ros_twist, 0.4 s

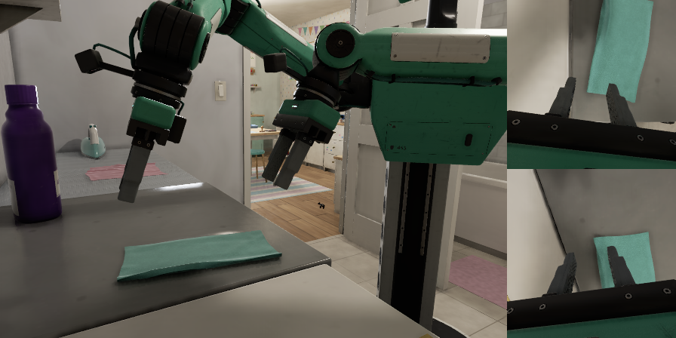R 723 -479 141, 20 -27 -94, -80 -59 0, 42. L 598 -303 141, 27 -37 -89, -80 -60 1, 42. Camera 1101 -184 260, -93 -29 -20, -30 95 0

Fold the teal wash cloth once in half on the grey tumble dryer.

right_twist: {linear: {x: 0.001, y: 0.001, z: 0.003}, angular: {x: 0.01, y: 0.00, z: 0.00}}
right_gripper: {position: 0.050}
left_twist: {linear: {x: 0.000, y: 0.001, z: 0.003}, angular: {x: 0.00, y: 0.00, z: 0.00}}
left_gripper: {position: 0.045}
